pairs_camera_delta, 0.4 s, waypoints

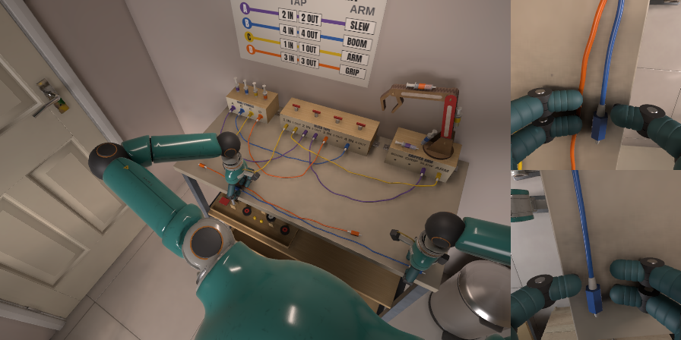R 418 261 783, 12 59 80, 56 -70 44, 22, tips 0 -20 129, 12 19 131, -12 19 130. L -47 68 998, 13 59 79, -48 74 -47, 22, tips 0 20 129, 12 -18 130, -12 -18 130. Base. Camera 826, -12 -60 -79

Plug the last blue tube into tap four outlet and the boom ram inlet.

R: position x=+0 y=+0 z=+0 grip=-13 thumb thumb_x=+0 thumb_y=+7 thumb_z=+0 index index_x=+0 index_y=-7 index_z=+0 middle middle_x=+0 middle_y=-8 middle_z=+0 | L: position x=-1 y=+3 z=+2 rotation rx=-0.5 ry=-0.2 rz=+0.2 grip=-9 thumb thumb_x=+0 thumb_y=-7 thumb_z=+1 index index_x=+0 index_y=+1 index_z=+1 middle middle_x=+0 middle_y=+1 middle_z=+1 | base forward=+0 left=+0 turn_left=+0.0
